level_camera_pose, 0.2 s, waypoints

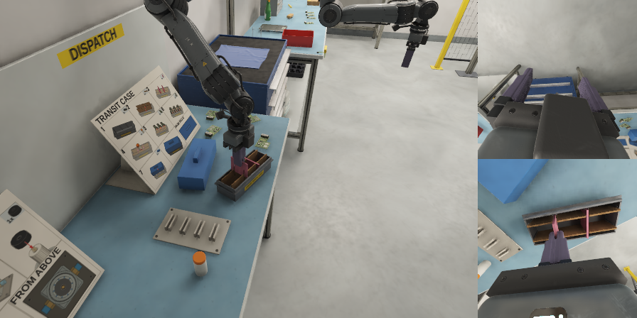R -3 601 719, 0 100 0, 61 0 79, 3. L 742 490 1275, 0 100 0, -51 0 -86, 94. Base. Camera 708, 0 64 77, 100 1 0
R499650430500600500561500579003 L685623569500600500449500414094 B500500500

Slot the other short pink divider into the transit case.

R499651430500600500561500579000
